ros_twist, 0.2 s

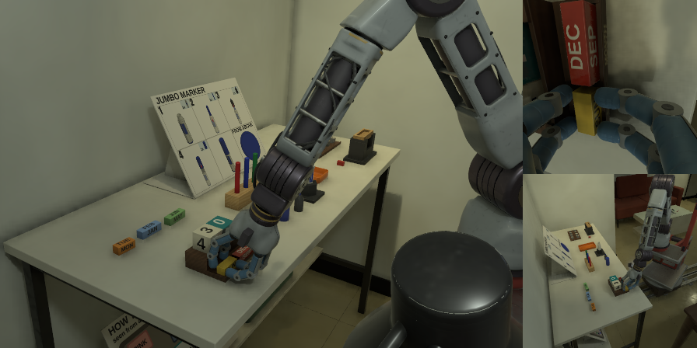R 836 57 15, 33 -16 -93, -83 43 -36, 21, tips 18 -43 147, 18 -5 136, -18 -6 136, -18 -42 146. Base. Camera 780 825 536, 2 -93 -37, -100 -4 5

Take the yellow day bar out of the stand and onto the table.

twist: {linear: {x: 0.000, y: 0.000, z: -0.003}, angular: {x: 0.00, y: 0.00, z: 0.00}}
gripper: {position: 0.015}
thumb: {thumb_x: 0.000, thumb_y: 0.049, thumb_z: 0.000}
index: {index_x: 0.000, index_y: 0.000, index_z: 0.000}
middle: {middle_x: 0.000, middle_y: 0.000, middle_z: 0.000}
ring: {ring_x: 0.000, ring_y: 0.042, ring_z: 0.000}
cmd_vel: {linear: {x: 0.000, y: 0.000}, angular: {z: 0.00}}
